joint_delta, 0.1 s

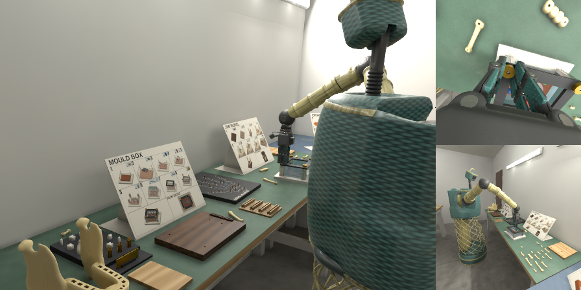R joints 131 41 17 91 -52 -53 -8, 780 -467 967, 0 0 -100, 42 -91 0, 20. Torso joints 688. Base. Camera -543 1039 1487, 76 -61 -22, -61 -79 4

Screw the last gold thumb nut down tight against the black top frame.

R511464457499553525711480 B500500500
